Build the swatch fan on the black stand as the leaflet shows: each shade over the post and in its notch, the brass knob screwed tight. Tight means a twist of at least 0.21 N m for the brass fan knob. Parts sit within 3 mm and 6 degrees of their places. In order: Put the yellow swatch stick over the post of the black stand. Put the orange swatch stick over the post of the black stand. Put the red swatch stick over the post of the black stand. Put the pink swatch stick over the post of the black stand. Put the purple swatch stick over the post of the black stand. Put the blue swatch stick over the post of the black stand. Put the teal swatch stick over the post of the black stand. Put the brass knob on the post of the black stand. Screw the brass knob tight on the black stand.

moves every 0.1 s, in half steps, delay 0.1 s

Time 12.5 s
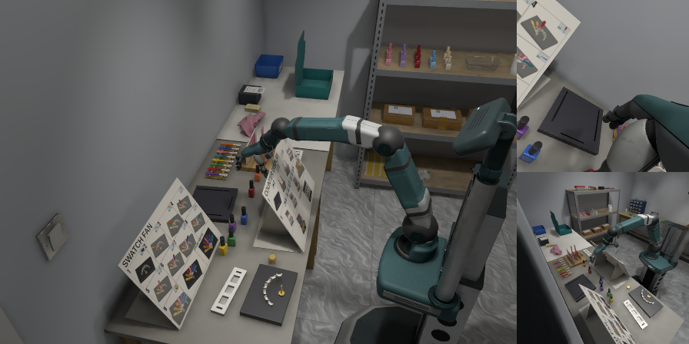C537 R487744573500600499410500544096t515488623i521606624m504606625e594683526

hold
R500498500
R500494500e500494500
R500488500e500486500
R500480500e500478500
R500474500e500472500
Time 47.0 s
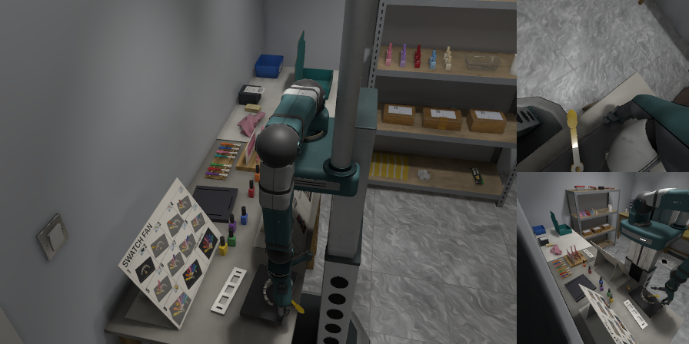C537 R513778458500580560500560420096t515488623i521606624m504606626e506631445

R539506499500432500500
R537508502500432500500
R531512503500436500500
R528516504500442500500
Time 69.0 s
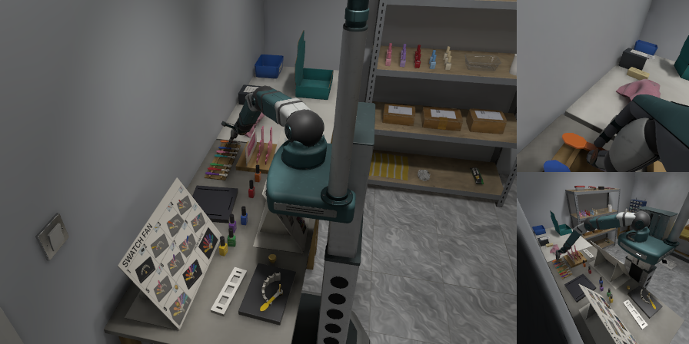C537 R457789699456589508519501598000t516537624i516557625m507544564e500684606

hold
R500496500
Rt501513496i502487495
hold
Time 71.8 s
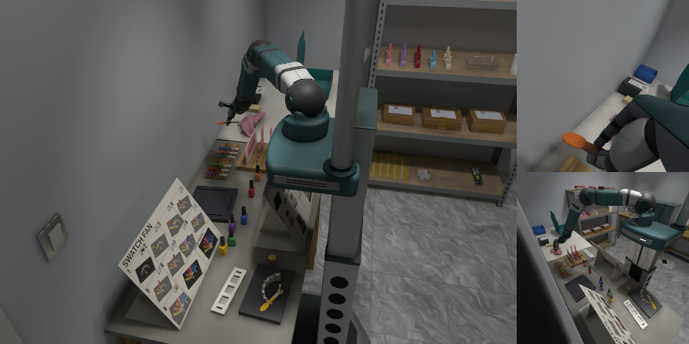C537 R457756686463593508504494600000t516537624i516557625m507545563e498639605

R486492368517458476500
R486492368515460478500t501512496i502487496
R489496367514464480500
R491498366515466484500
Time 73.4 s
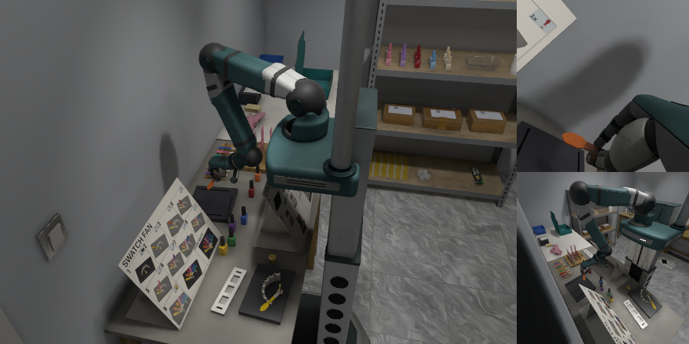C537 R450754576476594524417467545000t516537624i516557625m507545563e459633573

R494496368489468507500i502489496
R497494371489468505500t501510497i501490496
R501494372486468503500t501508497i501491497
R502496374484468502500t501507498i501493498
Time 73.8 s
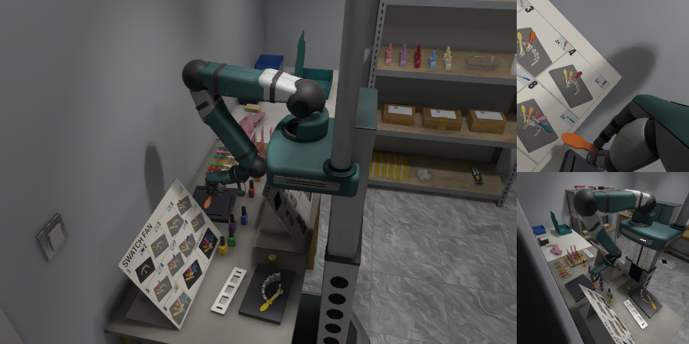C537 R449753548468594512410466526000t516537624i516557625m507545563e448638552

R504498376482470500500t501506498i501494498
R509500379482470500500
R516506383482472500500m500499501
R520512384479472499500
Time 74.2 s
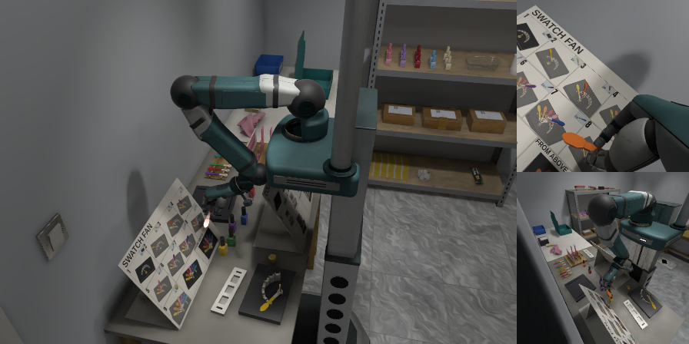C537 R450752522467594493406468510000t516536624i516557625m507545563e444639527

R527518385479472497500t500508498i501492498
R535526387481472496500t500509497i501491497
R545536393481472496500m500501499
R554546397479472497500t501508497i501492497
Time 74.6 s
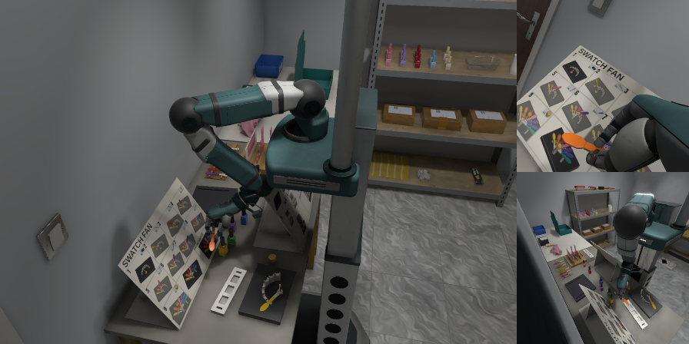C537 R456756498472592474405470494000t516537624i516557625m507544563e448645502

R564552403478472495500t501506498i501494498
R574556411478472493500m500500501
R582554421479472490500t501509497i501492497
R590550430483472488500t501510497i502491497
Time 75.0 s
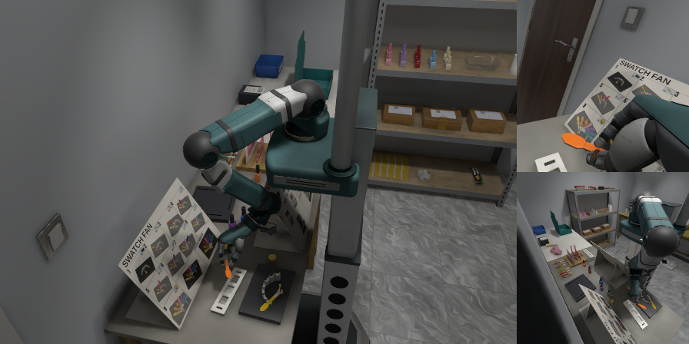C537 R469767477482588456407471480000t516536624i516557625m507545563e460659479

R597542442486472485500i502490497m500500499
R602530454490472482500t501511497i502489496
R602514464495472479500
R604502472499472478500
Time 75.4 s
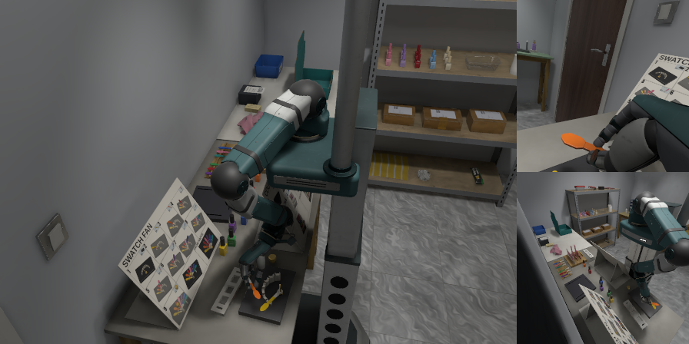C537 R490775464502583445410478463000t516537624i517557625m507545563e478670463

R600496481503474479500t501509497i501491497
R588494490506476480500i501492497
R568502494507482484500t501508498i501493498
R549514497506488488500t501507498i501494498
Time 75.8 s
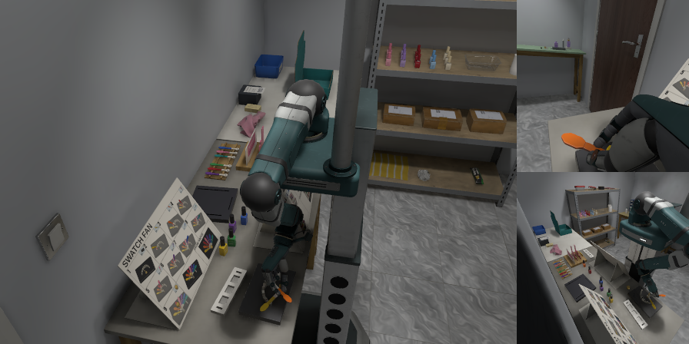C537 R511775460525582449416492446000t516536624i516556625m507545562e498669451

R529516499503492493500
Rt501506498m500500501
Ri501494498
Rt500505498m500499502
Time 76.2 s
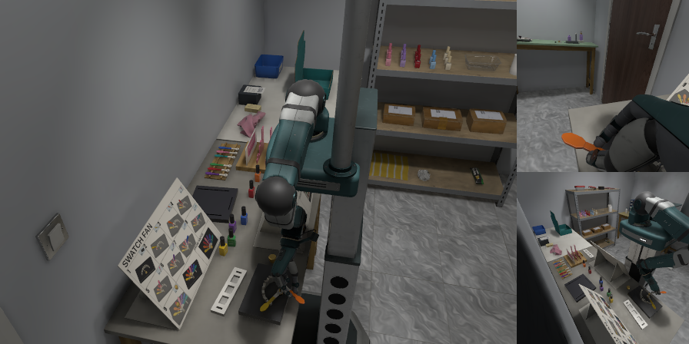C537 R518778459533582452419498441000t516536624i516557625m507545563e505670448

Rt501506498
R495502505500504498500t501508498i501493498
R485506516499510496500t501510497i501491497m500501499
R484510518499512496500t501511497i502489496
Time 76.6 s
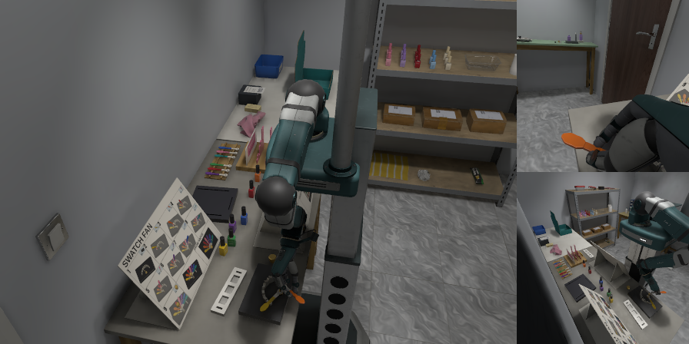C537 R518778460532582452419498442000t516536624i516557625m507544564e505670449

R490514511t501510497
R496512507500502502500t500509498i501490497
R496506507t501508498i501491497
R497502503i501492497m500500499
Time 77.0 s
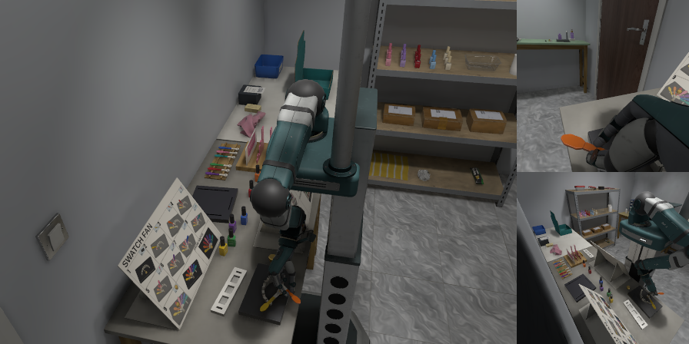C537 R515780462531581450416499447000t516537624i517557625m507545563e502673451

R501502496t501506498i501494498
R501502496t500505498i500496498m500499501
R497502503500500502500t500504499i500497499m500499503
R495500503t500503499m500499504
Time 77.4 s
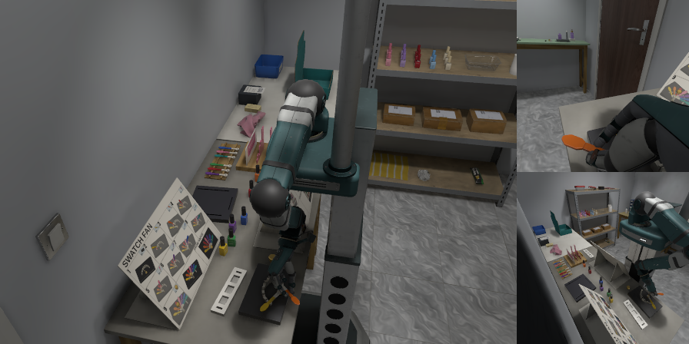C537 R515781462530581450416499446000t516536625i516557625m507545563e502674451

R499500496t500507498i501493498
R501500496t501509497i502490497m499500500
R496500501m500501498
R497500503i501492497m500500497
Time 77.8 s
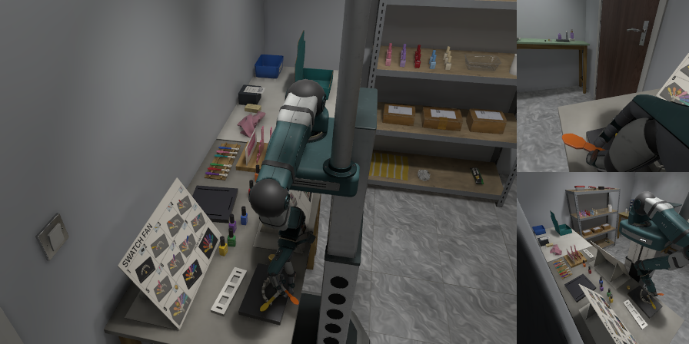C537 R515781462530581450416498446000t516536624i516557625m507544566e501674451

R501500496t501508498m500501498
R501502496t500507498i501493498
R499504502t500508498i501492498m500500499
R499504506t500509497i501492497m500500499
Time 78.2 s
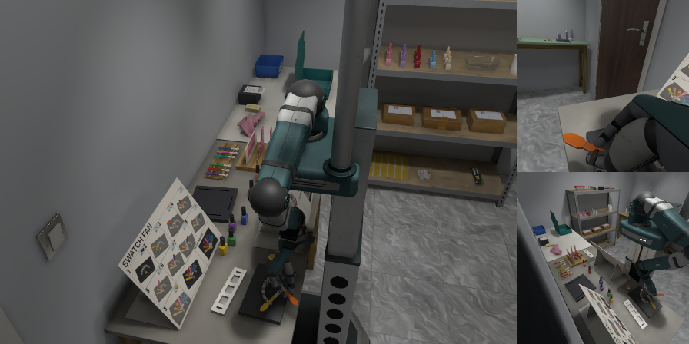C537 R514781462530582450415498447000t516536624i516557625m506545564e501673451

R503504503500500498500t500508497i501492497
R504506499t500506498i501494498
R502506500t500505499i501495499m500499501
R502504501505494505500t501509498i501492498
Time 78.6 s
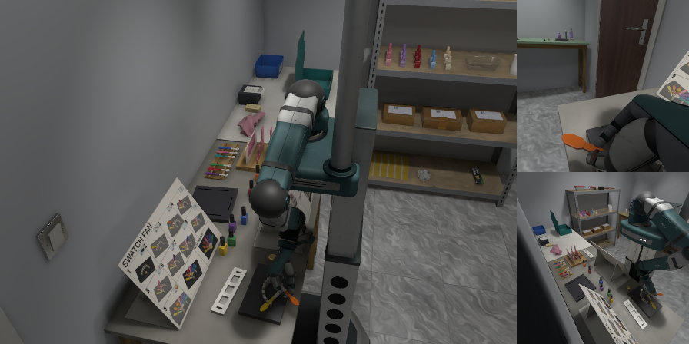C537 R515782462530581450415499447000t516536624i516557625m507545563e501675452

R505504503513484513500t501509497i501491497
R509506502516476517500t501507498i501493497m500501500
R509506502519474518500t500505499i501495498
R509506502519474518500t500504499i500496499m500500502
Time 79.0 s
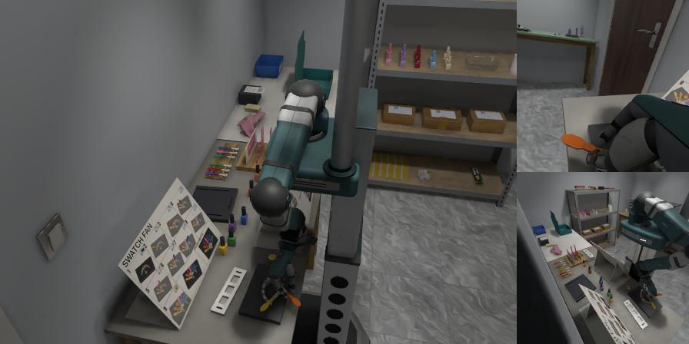C537 R516784463528587459421497438000t516536624i516557625m507544564e502673450

R509506504518474516500i501495499
R507504503513480513500m500499502
Rt500504499i500496499m500500502
Rt500503499i500497499m500500502
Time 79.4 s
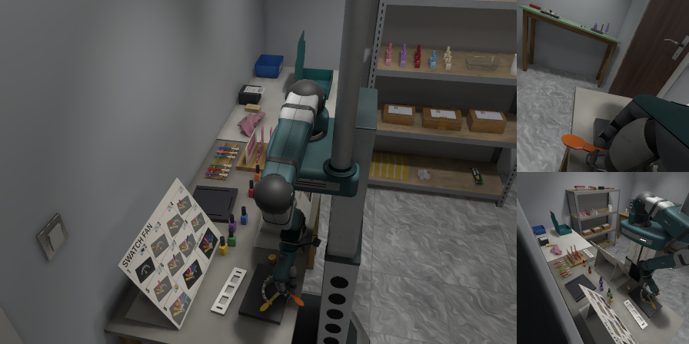C537 R517785464523594475434496425000t516536625i516557626m507544565e504668448

R500500500500500500500i500498499m500500503
Rt500502499m500499503
Rt500501500i500501500m500499503
Rt499489502i499514502m499499513
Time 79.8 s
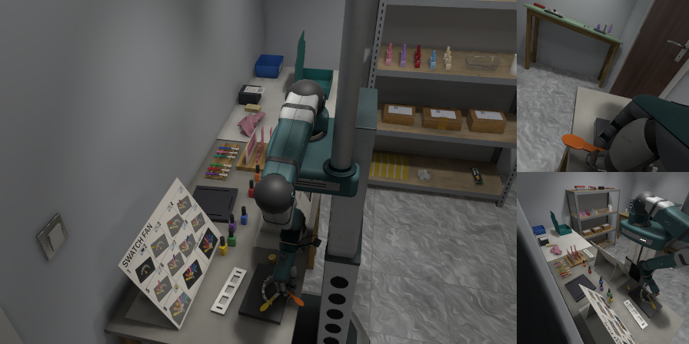C537 R517785464523594476435496424000t516536625i516558626m507544569e504668448

Rt500476503i501527503m498512538
Rt500461500i502538500m497541551
Rt501466497i503527498m498563539
Rt500475495i505520496
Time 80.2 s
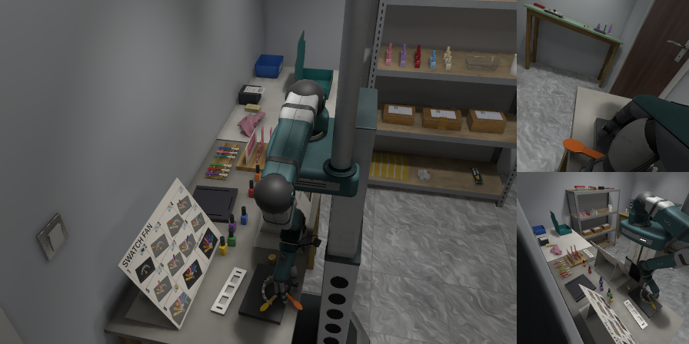C537 R517785464523594476435496424042t515513628i516585629m505555608e504668448

Ri504511497
Rm501508499
hold
Rt500499500m500501500
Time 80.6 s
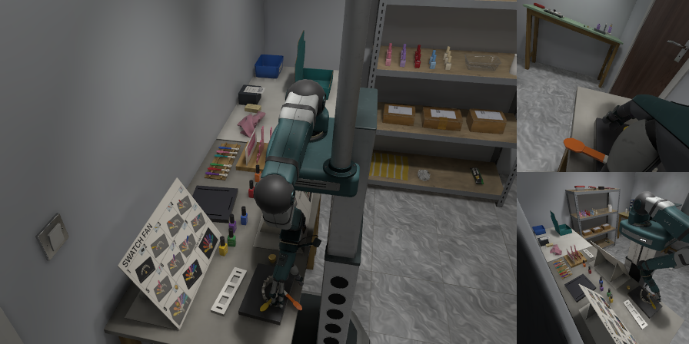C537 R517785464523594476435496424096t515489623i521605624m504605625e504668448

hold
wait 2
R503492497508488506500
R507486494517476512500
R507486488529462518500
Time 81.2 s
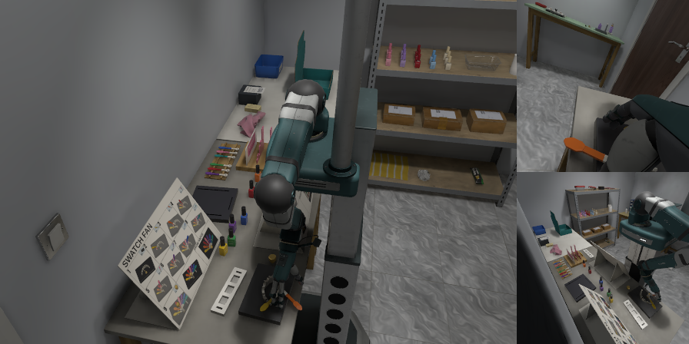C537 R517785464522595479438497422096t515488623i521606624m504606625e505667448

R511490485534450521500
R512490483536444522500
R513492485536442520500
R513492487535442519500
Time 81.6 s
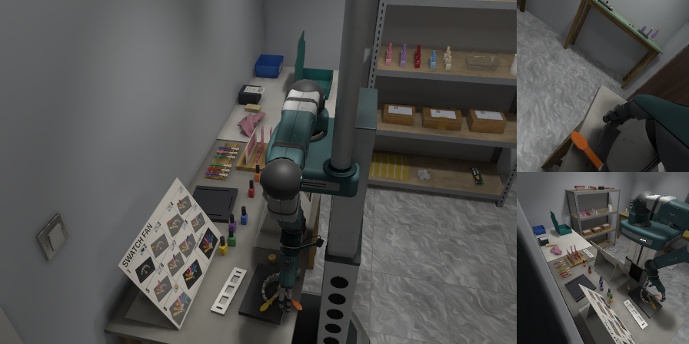C537 R519783462509599507467509406096t515488623i521606624m504606625e509651444

R513494487534442515500
R513496487534440513500
R514498489531438511500
R512500491531438509500
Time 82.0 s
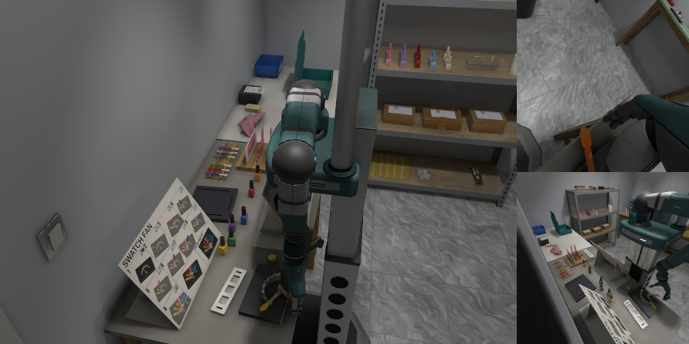C537 R520781460489594531507532406096t515488623i521606624m504606625e516639442

R511502493530440507500
R509504494530442505500
R507510496525446502500
R504522501521458501500
